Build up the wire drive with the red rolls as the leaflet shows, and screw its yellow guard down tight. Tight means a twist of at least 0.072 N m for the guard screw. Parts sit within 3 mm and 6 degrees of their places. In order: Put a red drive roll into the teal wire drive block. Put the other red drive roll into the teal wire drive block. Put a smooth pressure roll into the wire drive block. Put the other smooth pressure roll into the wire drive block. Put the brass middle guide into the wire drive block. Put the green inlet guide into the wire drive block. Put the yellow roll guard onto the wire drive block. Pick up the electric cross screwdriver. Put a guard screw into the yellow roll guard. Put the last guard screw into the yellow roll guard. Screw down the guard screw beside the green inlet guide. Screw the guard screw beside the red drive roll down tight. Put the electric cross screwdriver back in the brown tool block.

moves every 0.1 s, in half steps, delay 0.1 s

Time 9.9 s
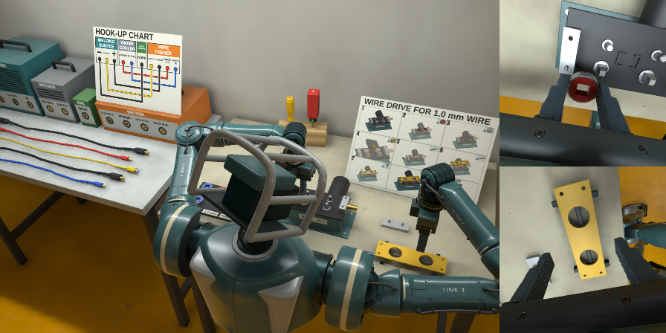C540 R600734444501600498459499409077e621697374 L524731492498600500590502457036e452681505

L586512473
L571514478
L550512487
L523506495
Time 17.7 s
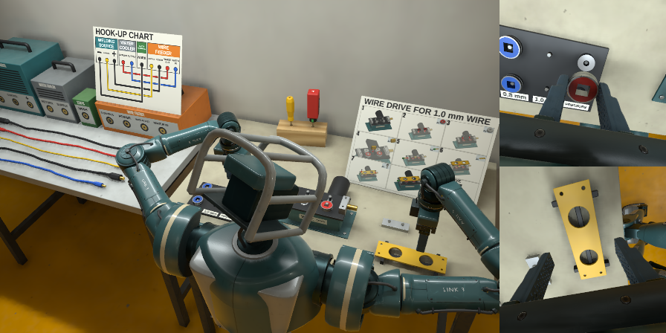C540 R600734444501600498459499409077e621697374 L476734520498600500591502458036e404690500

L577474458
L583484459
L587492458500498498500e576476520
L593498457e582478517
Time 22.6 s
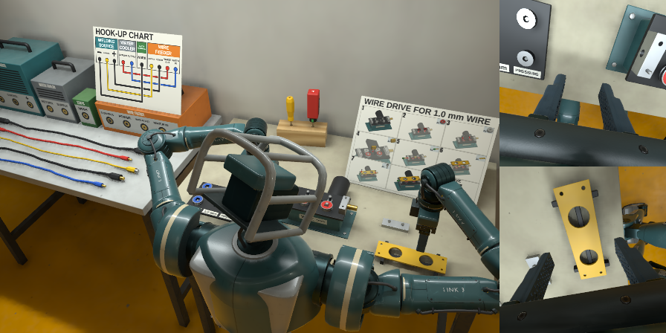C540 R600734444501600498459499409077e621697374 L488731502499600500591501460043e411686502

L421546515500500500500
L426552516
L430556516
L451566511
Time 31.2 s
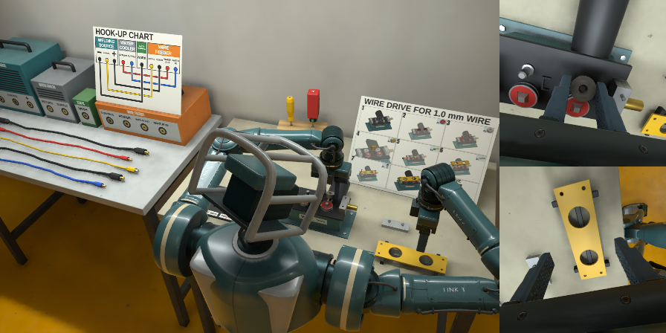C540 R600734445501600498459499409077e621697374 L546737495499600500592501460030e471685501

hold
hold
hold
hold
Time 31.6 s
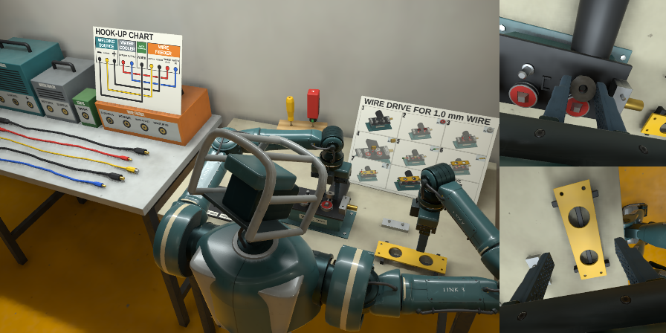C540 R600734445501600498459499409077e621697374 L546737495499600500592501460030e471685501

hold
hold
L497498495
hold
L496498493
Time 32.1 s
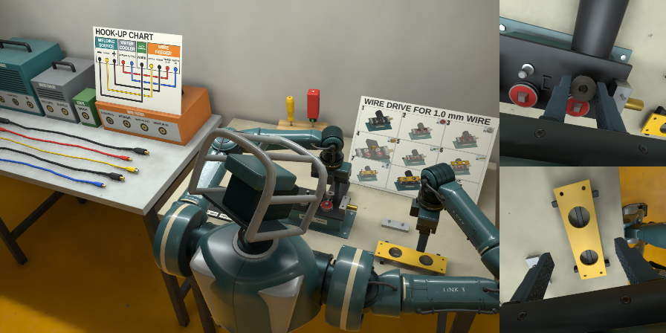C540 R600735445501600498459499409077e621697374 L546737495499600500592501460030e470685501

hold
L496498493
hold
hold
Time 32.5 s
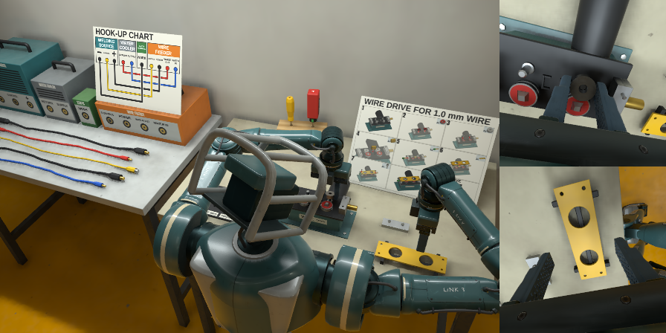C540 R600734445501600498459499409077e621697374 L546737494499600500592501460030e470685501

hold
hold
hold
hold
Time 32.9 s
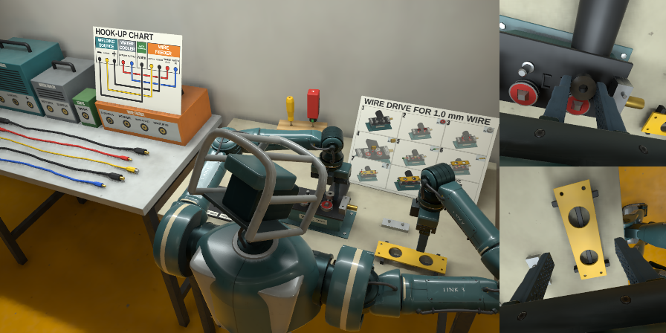C540 R600734445501600498459499409077e621697374 L546737494499600500592501460030e470685501

hold
hold
L497500495
hold
L496500493
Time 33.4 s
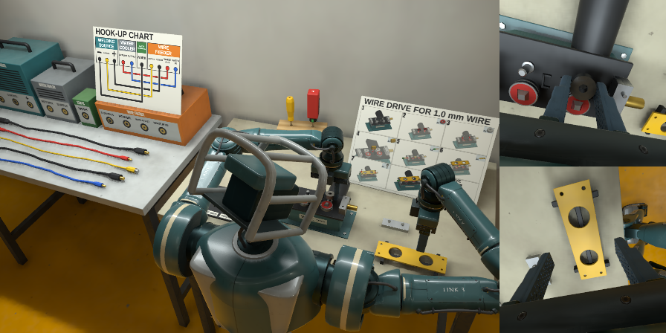C540 R600734445501600498459499409077e621697374 L546737494499600500592501460030e470685501

hold
hold
L500502498
L500504500
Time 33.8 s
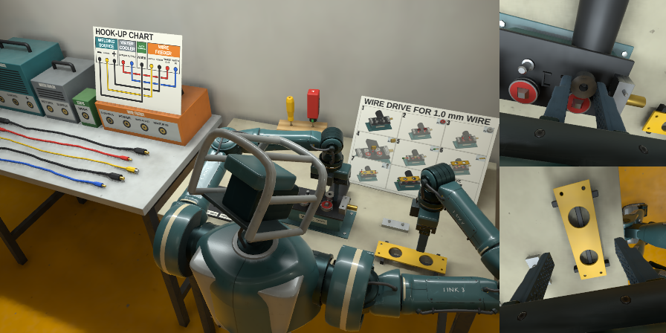C540 R600734444501600498459499409077e621697374 L545737493498600500592501460029e470685501

L500508500
L500508500
L502510500
L502510500
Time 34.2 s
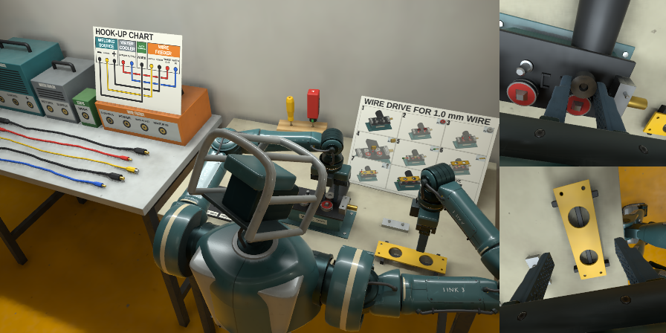C540 R600734444501600498459499409077e621697374 L546739493498600500592502460029e470686501

L500508502
L500506502
L498506502
hold
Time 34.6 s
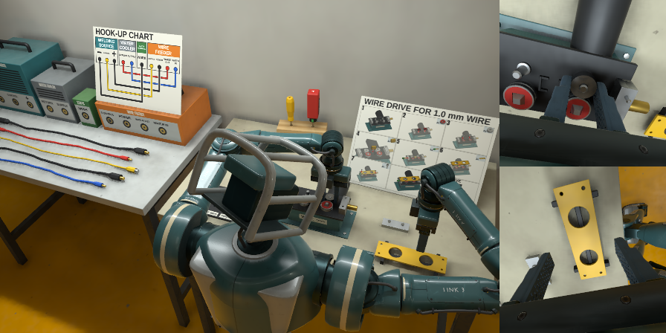C540 R600734444501600498459499409077e621697374 L546740494498600500592501460029e470687501

hold
hold
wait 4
L500500500500500500514
L500500500500500500511
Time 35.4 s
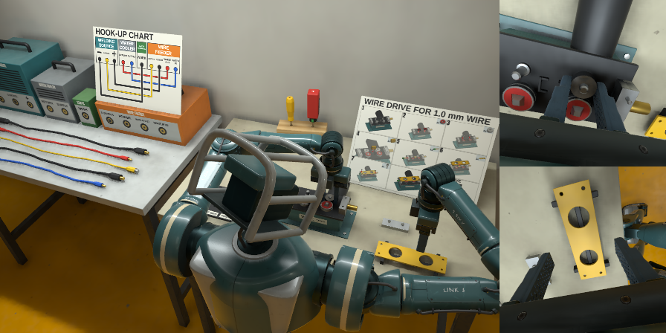C540 R600734444501600498459499409077e621697374 L546741494498600500592501460030e470687501

hold
L500500500
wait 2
L502480500
L500458500
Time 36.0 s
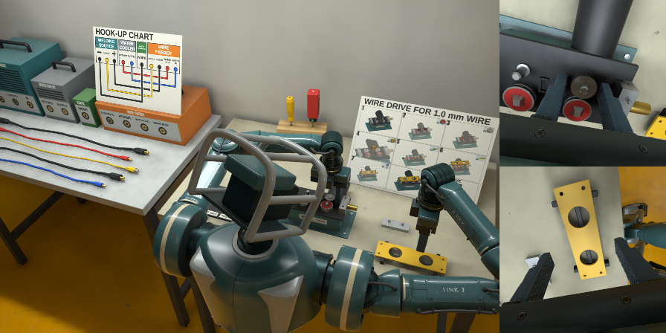C540 R600734444501600498459499409077e621697374 L545741494498600500592501460040e470687501

L487444505
L468448511
L439468522
L419488530
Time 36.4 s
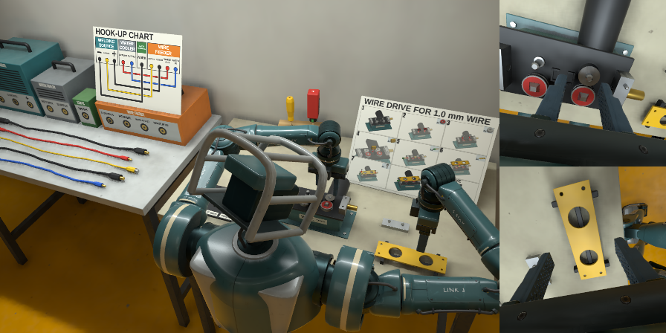C540 R600734444501600498459499409077e621697374 L541730495499600500592501460040e464682502

L407500535e407496523
L406500537
L406500537
L410500536
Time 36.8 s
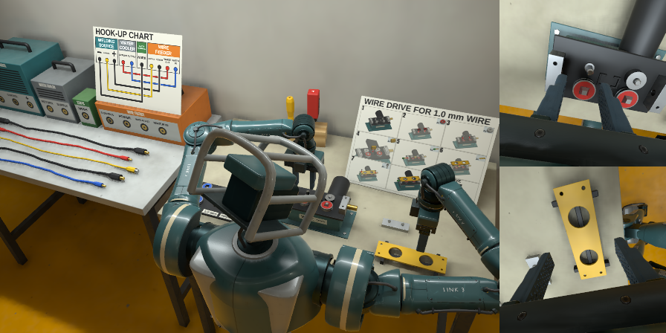C540 R600734444501600498459499409077e621697374 L522729503499600500592501460040e444682506

L412500536
L410500536
L410502536
L410506536e417510486
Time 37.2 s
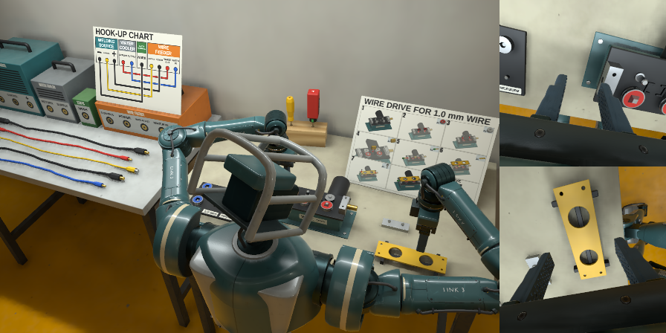C540 R600734444501600498459499409077e621697374 L503730511499600500592501460040e425685506

L418518535
L423530533
L425544533
L429552530
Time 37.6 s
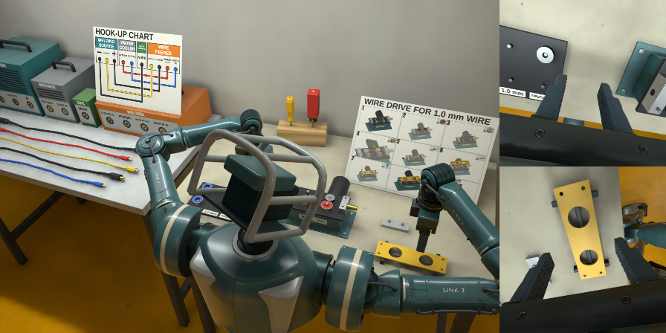C540 R600734444501600498459499409077e621697374 L485734518499600500592501460040e410690503

L440564524
L454572516
L475570508
L490562502e489514496
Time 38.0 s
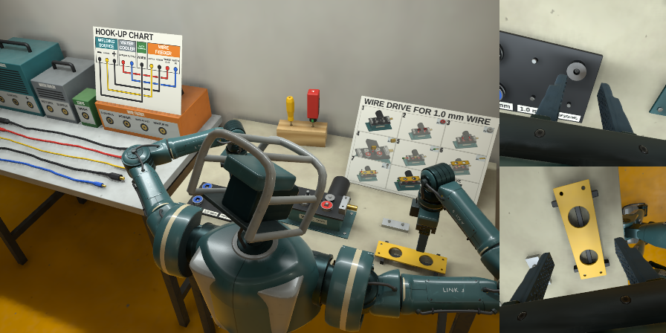C540 R600734444501600498459499409077e621697374 L474748522498600499592501460040e402697500

L498544500e498510500
L500528500e498510500
L500514500e496506499
hold
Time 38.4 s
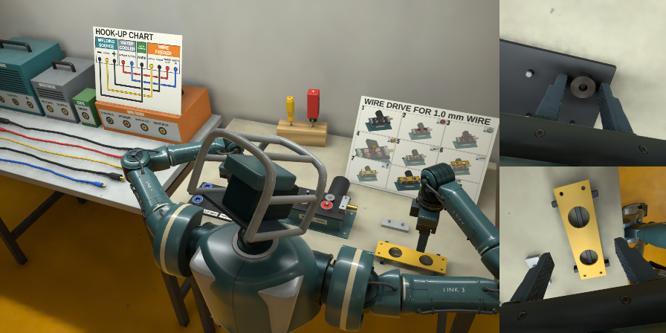C540 R600734444501600498459499409077e621697374 L473757523498600500592501460040e401699500

hold
hold
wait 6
L500502500
L502504500500500500482
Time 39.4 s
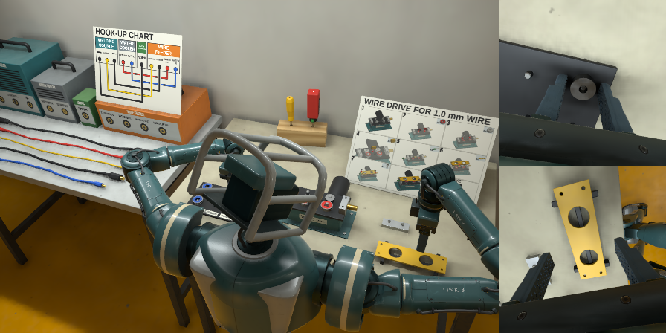C540 R600734444501600498459499409077e621697374 L473757523498600500592501460040e401699500

hold
hold
hold
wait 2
L500482500500500500490
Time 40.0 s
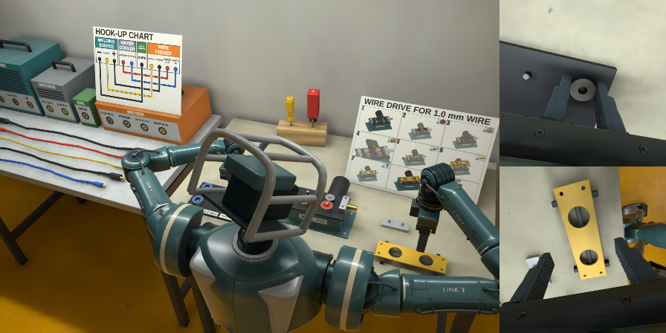C540 R600734444501600498459499409077e621697374 L473757522498600500592501460029e402699500

L502460498
L509436496
L521424495
L543422490
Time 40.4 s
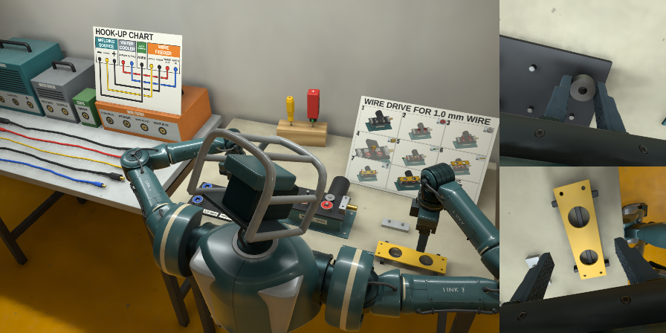C540 R600734444501600498459499409077e621697374 L475748522499600500592501460029e403695500

L560432483
L567438477e559462518
L570442474e563460515
L577462471e569470515
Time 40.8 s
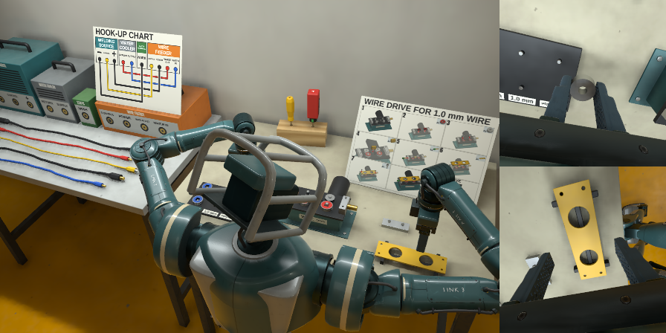C540 R600735444501600498459499409077e621697374 L487733518498600500592501460029e415687504

L583484469e577480516
L587496468
L587496468
L587498466
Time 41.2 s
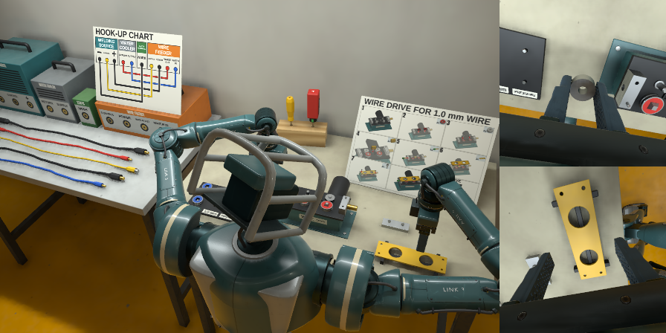C540 R600734444501600498459499409077e621697374 L504730512498600500592502460029e432684507

L588500464
L588500464
L583500469
L561512478
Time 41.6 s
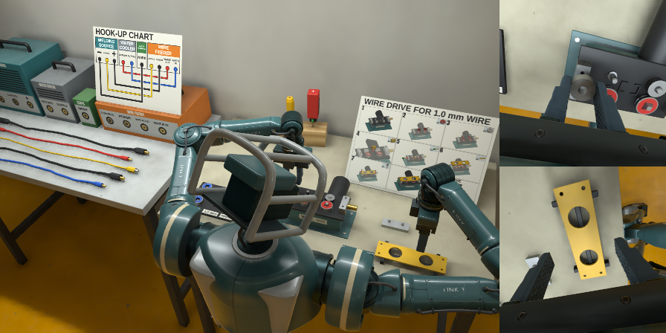C540 R600734444501600498459499409077e621697374 L523729504498600500592502460029e450683506

L534526488e530504495
L511530495
L502524498
L500514498
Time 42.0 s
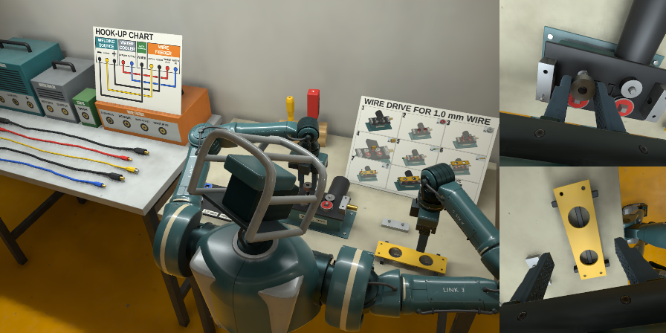C540 R600734444501600498459499409077e621697374 L530734502498600500592501460029e454684506

hold
hold
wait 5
L498502502
hold
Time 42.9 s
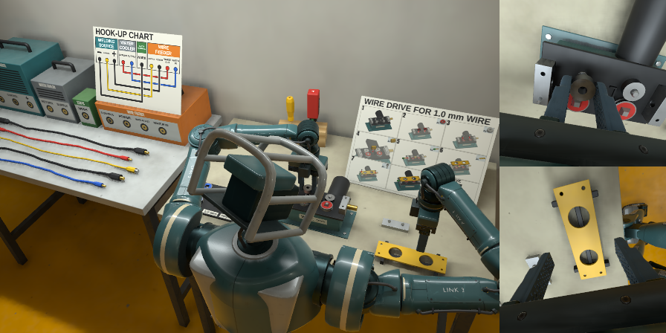C540 R600734444501600498459499409077e621697374 L530735502498600500592501460029e454685506

L500504502
L500506500
L500506500
L500506500
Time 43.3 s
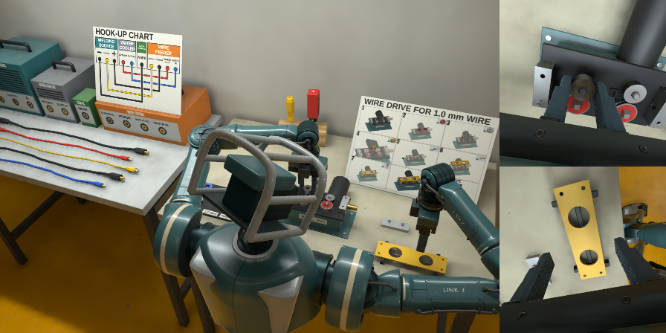C540 R600734444501600498459499409077e621697374 L529736502498600500592501460029e454685506

L500506500
L498508500
L498506500
hold
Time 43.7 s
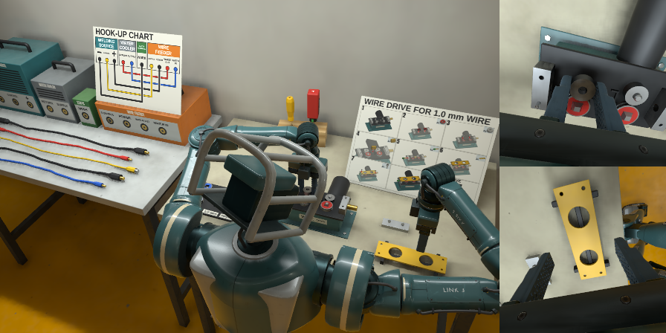C540 R600734444501600498459499409077e621697374 L529738502499600500592501460029e454686506

hold
hold
L500506500
L500510502
L500514502
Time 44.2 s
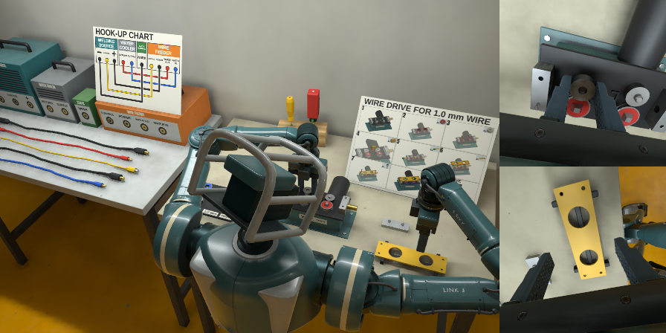C540 R600734444501600498459499409077e621697374 L529739502498600500592501460029e454686506

L500514502
L500512502
L500510502
hold
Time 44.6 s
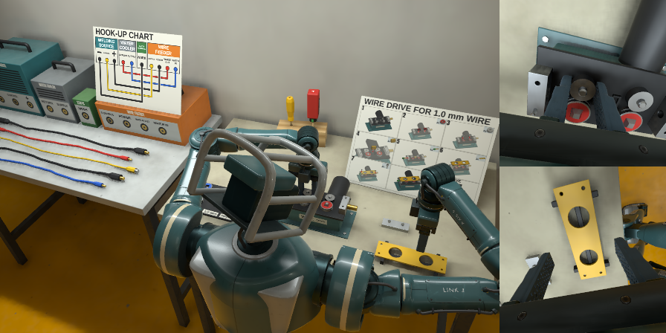C540 R600734444501600498459499409077e621697374 L530741502499600500592501460029e454687506

hold
L500506500
L500504500500500500515
L500504500500500500509
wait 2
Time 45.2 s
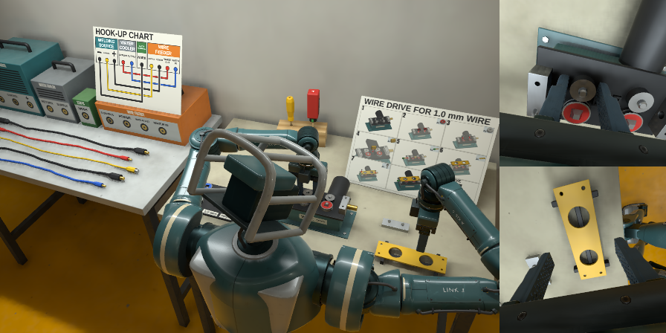C540 R600734444501600498459499409077e621697374 L530741502499600500592501460038e454687506

hold
hold
L498480500
L498458500
L495444507500494500500
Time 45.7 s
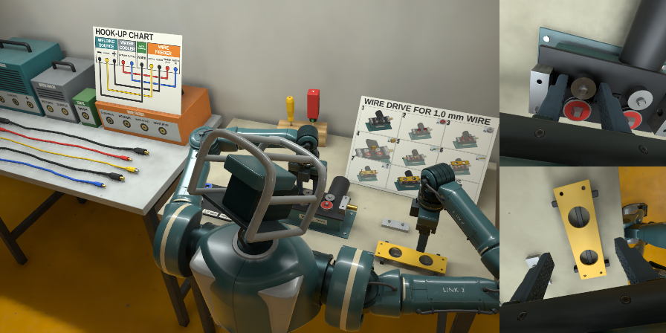C540 R600734444501600498459499409077e621697374 L529737502499600500592501460038e454686506

L490448512500488500500
L485466524500476500500
L480488531500468500500
L479502533500466500500
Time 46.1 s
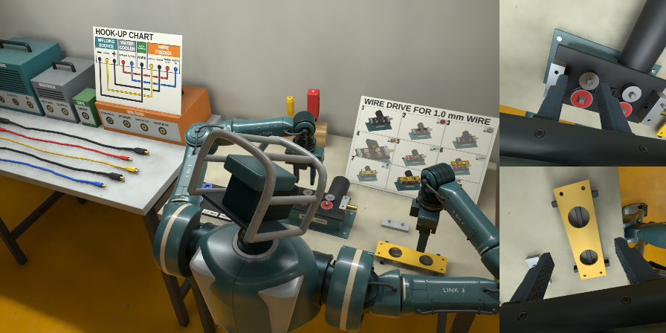C540 R600734444501600498459499409077e621697374 L526730506499600499597501474038e451682506

L477504536500466500497
L477504534500466500500
L479504533500464500500
L479502535500464500500
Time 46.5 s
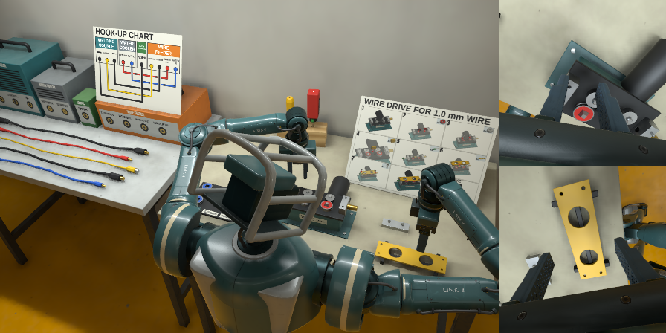C540 R600734444501600498459499409077e621697374 L522730514499600499600501500035e447683506

L477502536500466500500
L475502536502466500500e482494500
L477502534502464500500e484492500
L479502533500464500500
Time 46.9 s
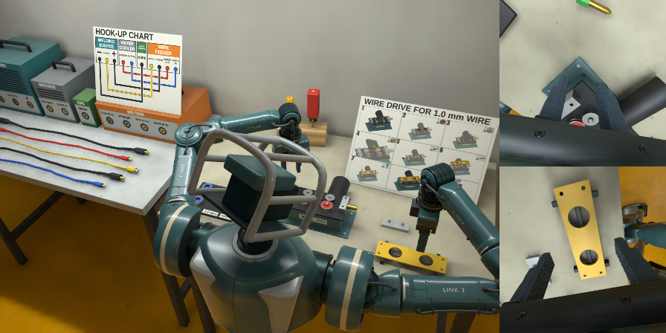C540 R600734444501600498459499409077e621697374 L517731522499600499597501525035e443682506

L479504533500464500500
L480506531500466500500
L480508531500466500497
L480512529500466500497
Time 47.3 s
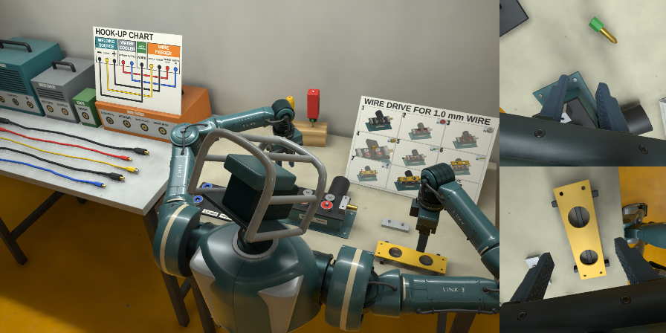C540 R600734444501600498459499409077e621697374 L513732528500600499587501549032e440683507

L480516529500466500500
L480516529500466500500
L478514531500464500500
L478516529500464500500
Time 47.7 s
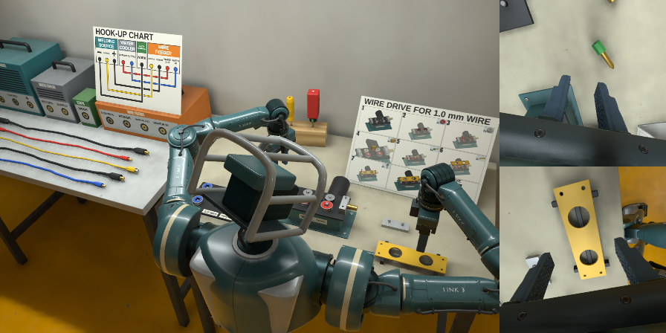C540 R600734444501600498459499409077e621697374 L508735535500600499572501570032e438685507

L478518529500466500500
L478518529500466500500
L480516531500466500500
L481516533500464500500
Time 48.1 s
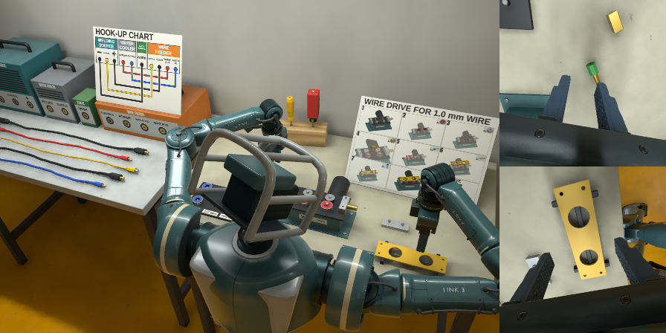C540 R600734444501600498459499409077e621697374 L503739541500600498551501586032e436687508

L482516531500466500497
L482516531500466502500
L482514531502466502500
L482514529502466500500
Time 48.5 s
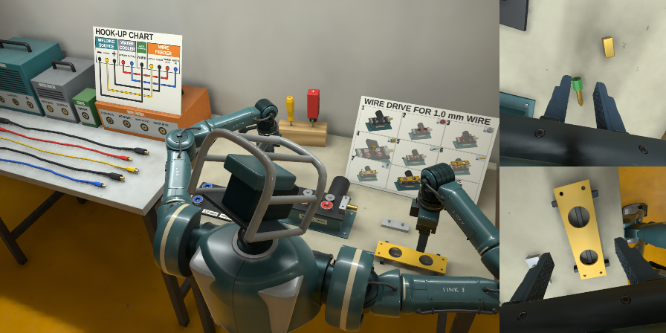C540 R600734444501600498459499409077e621697374 L500742548500600499528501596029e436688508

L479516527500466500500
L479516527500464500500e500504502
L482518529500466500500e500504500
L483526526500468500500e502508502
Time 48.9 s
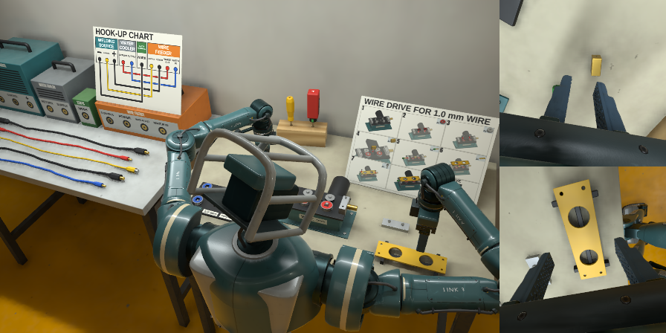C540 R600734444501600498459499409077e621697374 L495745554501600499503501600029e435690508

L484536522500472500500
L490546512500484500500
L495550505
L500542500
